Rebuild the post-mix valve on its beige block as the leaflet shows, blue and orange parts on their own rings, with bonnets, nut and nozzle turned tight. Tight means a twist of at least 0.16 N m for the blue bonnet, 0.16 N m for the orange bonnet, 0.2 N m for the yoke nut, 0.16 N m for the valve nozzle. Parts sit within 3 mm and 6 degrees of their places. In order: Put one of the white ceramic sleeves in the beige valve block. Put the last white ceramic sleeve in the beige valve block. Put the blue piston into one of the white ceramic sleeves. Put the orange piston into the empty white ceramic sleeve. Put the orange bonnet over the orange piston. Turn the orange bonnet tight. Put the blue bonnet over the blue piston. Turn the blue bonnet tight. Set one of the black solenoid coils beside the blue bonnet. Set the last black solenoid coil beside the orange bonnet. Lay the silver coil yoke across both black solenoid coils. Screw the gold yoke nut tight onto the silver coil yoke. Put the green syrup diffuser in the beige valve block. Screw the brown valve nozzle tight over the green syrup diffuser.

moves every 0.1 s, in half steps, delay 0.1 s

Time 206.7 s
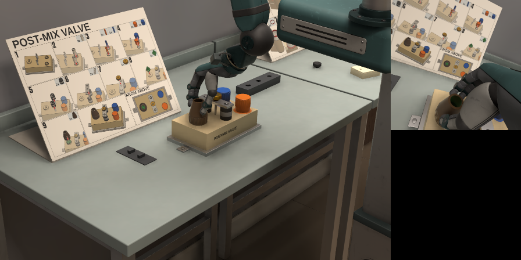C526 R509658612478597488445498583036t515521624i522571625m504573625e527523607

R493498488554402455500m501500500
R497502486560404467500
R499504486567408475500t500505500m500495500
R503506486569418487500
R505508488560438495500m500495500
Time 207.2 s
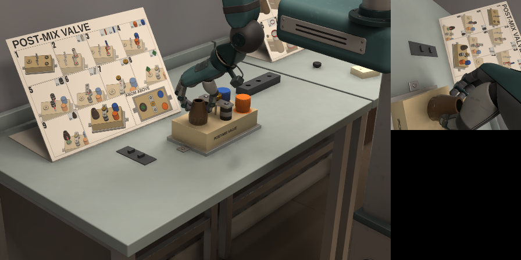C526 R509658611504593537401499513034t516522624i522572625m504571625e523519601

R502502498514486499500t499502500i499499500m500499500
R496498506466534502500t500507499i499494499m500498499
R495494512436570509500t501513497i499490498m500495498
R497494514431588517500t502516496i500490498
R501496514435594527500t502516496i500490498m500494498
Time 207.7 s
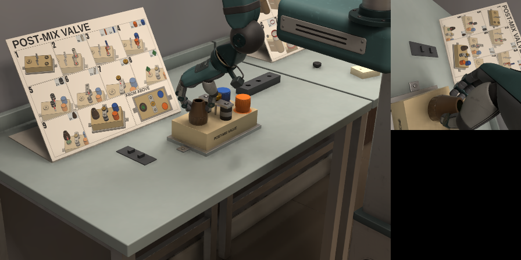C526 R509658611506597525404499528031t515524624i521570625m504570625e523520600

R505498512442598537500
R508500510448598549500
R512502505455594558500t502512497i499494498m500495499
R514506501465580564500t501504500i500499500m500498500
R514506499475560557500t501498500i500502500m500501500
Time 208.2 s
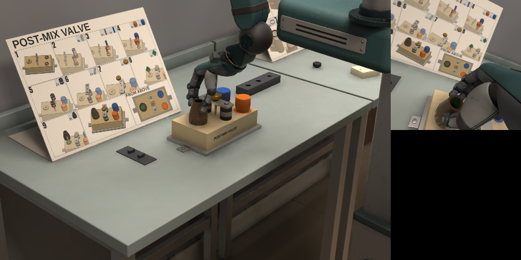C526 R509657612460590485464499593030t514524624i521568625m503570625e527526608

R504506500495514514500t501497500i500503500m500502500
R494504500512468467500
R488498497529432441500i500501500
R488496495539414438500
R490498492547404446500
